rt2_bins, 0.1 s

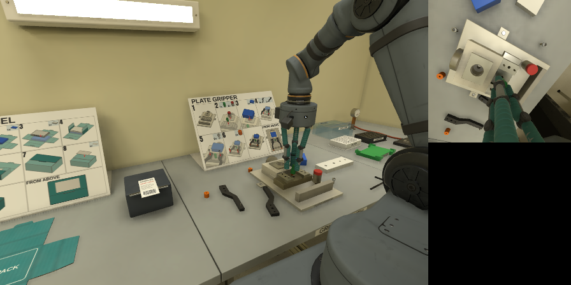R 439 -210 923, 0 0 -100, -30 -95 0, 19. Base. Camera -20 238 1222, 88 -34 -34, -38 -93 -4

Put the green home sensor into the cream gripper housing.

0 127 128 127 128 128 128 224 128 128 128
